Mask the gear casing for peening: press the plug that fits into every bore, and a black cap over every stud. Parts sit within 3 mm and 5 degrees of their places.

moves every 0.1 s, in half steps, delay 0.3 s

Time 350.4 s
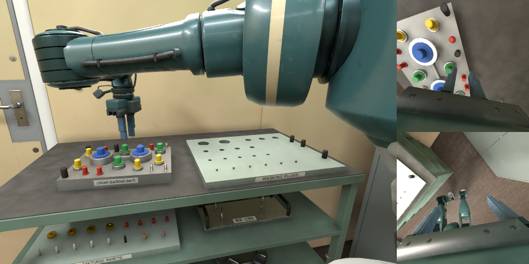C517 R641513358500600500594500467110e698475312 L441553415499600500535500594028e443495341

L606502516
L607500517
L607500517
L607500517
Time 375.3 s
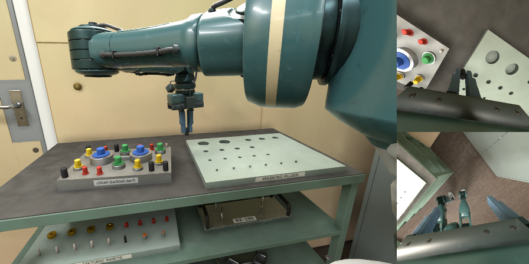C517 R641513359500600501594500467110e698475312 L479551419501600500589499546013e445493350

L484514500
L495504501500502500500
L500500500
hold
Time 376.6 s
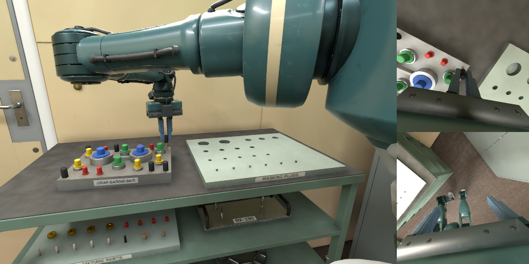C517 R641513359500600501594500467110e698475312 L467559418500600500592500540013e444494347

L500510500
L500514500
L500516500
L500506500
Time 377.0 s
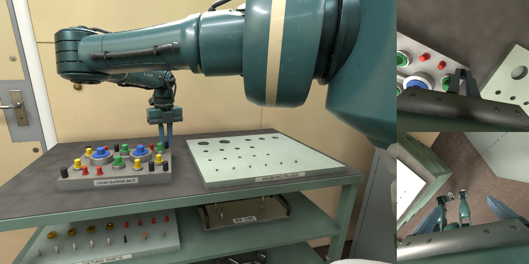C517 R641513358500600501594500467110e698475312 L467563418500600500592500540013e444494348

L500496500
L500494500
hold
L500494500
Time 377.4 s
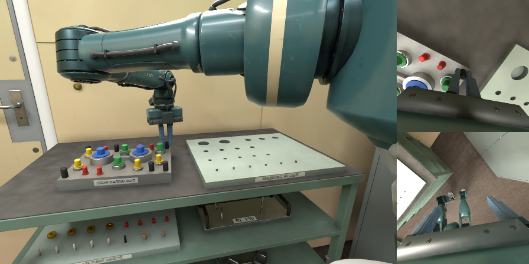C517 R641513358500600501594500467110e698475312 L467563418500600500592500540014e445494348

hold
L500494500500500500514
hold
hold
hold
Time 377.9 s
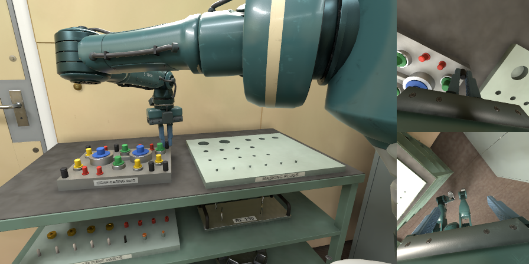C517 R641513359500600500594500467110e698475312 L467563418500600500592500540014e444494348

L500498500
L500482500
L503460499
L507432499
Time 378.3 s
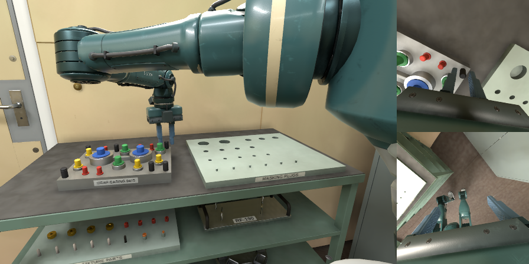C517 R641513359500600501594500467110e698475312 L466562418500600500592500540028e444494348

L512412500e503504499
L526402499e504504509
L542402499500500500540
L560412500499500502540
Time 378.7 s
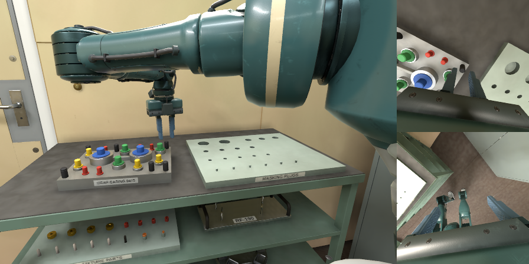C517 R641513359500600501594500467110e698475312 L468551418500600500592500540028e444494347

L574426499499500502540
L583446499
L583470499
L563498499
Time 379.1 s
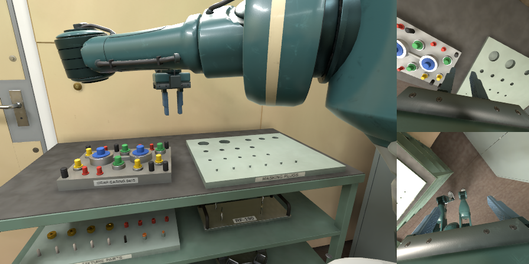C517 R641513359500600501594500467110e698474312 L478531418500600500591500540043e446491353

L537516500
L514516499
hold
hold
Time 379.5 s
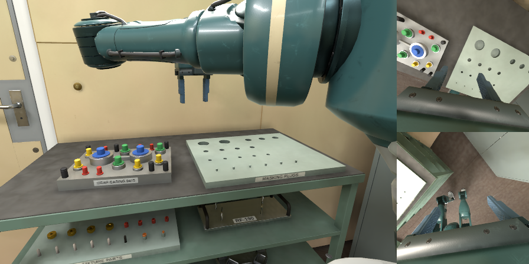C517 R641513359500600501594500467110e698474312 L493526418499600500591501540069e449486360

hold
hold
hold
hold
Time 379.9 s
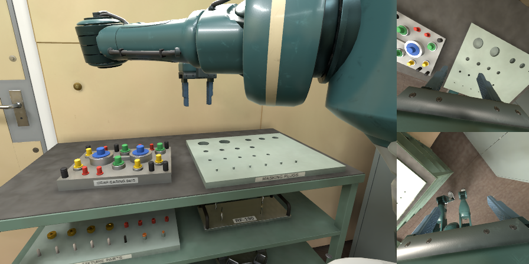C517 R641513359500600501594500467110e698474312 L494528418500600500591500540069e449486360

hold
hold
hold
hold
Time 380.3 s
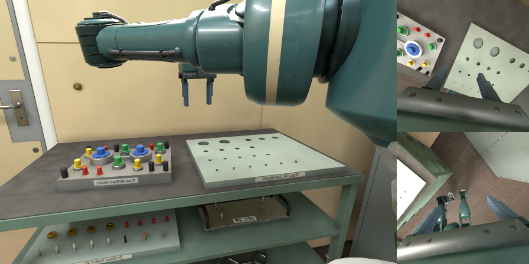C517 R641513359500600501594500467110e698474312 L494528418500600500591500540069e449486360

hold
hold
hold
hold
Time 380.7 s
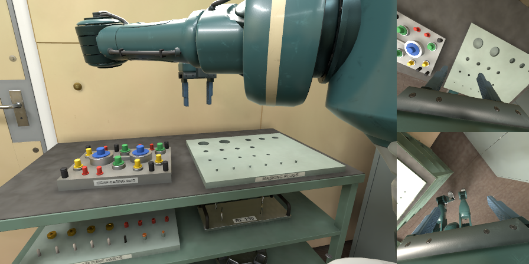C517 R641513359500600501594500467110e698474312 L494528418500600500591500540069e449486360

done
